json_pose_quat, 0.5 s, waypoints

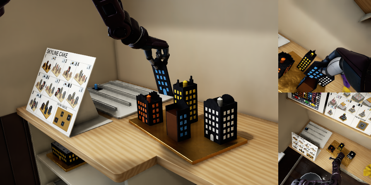R 86 -654 259, 16 -23 -96, 25 -93 26, 0, tips 12 32 105, 20 43 106, 5 46 105, -8 34 50, -18 34 45. Base. Camera -821 -348 486, 92 -24 -31, -27 -96 -8
{"arm": {"position": [0.086, -0.654, 0.259], "rotation": [0.124, 0.981, 0.137, 0.062], "gripper": 0.000, "thumb": [0.012, 0.032, 0.105], "index": [0.020, 0.043, 0.106], "middle": [0.005, 0.046, 0.105], "ring": [-0.008, 0.034, 0.050], "little": [-0.018, 0.034, 0.045]}, "base": [0.000, 0.000, 0.000]}

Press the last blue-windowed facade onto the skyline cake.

{"arm": {"position": [0.089, -0.655, 0.258], "rotation": [0.123, 0.981, 0.137, 0.060], "thumb": [0.014, 0.039, 0.102], "index": [0.019, 0.038, 0.104], "middle": [0.005, 0.044, 0.104], "ring": [-0.008, 0.035, 0.050]}, "base": [-0.012, 0.004, -0.032]}
